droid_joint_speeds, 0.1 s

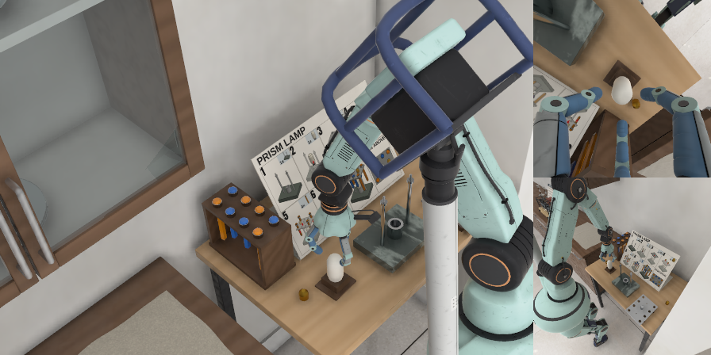R joints -18 19 130 -6 24 -85, 333 118 894, 0 0 -100, -31 95 0, 61, tips 0 -40 146, 33 19 146, -33 19 146. Torso joints 280. Base. Camera -539 819 2231, 61 -38 -70, -59 -80 -9

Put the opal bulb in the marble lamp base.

[0.00, 0.00, 0.00, 0.00, 0.00, 0.00, 0.51, 0.000, 0.000, 0.000, 0.000, 0.000, 0.000, 0.000, 0.000, 0.000, 0.000, 0.000, 0.000, 0.00]
